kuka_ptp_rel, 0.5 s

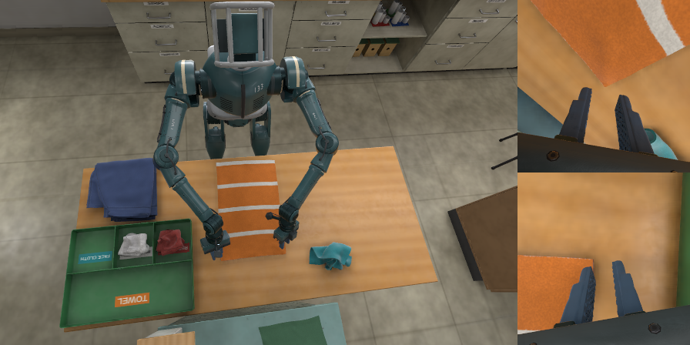R joints 83 18 -108 55 -105 50 -151, 681 -154 59, 46 -1 -89, 28 -95 15, 20. L joints 86 18 -110 60 -104 52 89, 664 139 72, 43 0 -90, -54 80 -25, 28. Torso joints 414. Base. Camera 828 -96 1323, -37 12 -92, 12 99 8

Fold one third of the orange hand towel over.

R: PTP_REL {A1 3.62, A2 2.75, A3 1.19, A4 8.19, A5 2.22, A6 6.93, A7 8.47}
L: PTP_REL {A1 2.04, A2 0.93, A3 0.78, A4 1.44, A5 3.72, A6 3.69, A7 -11.39}
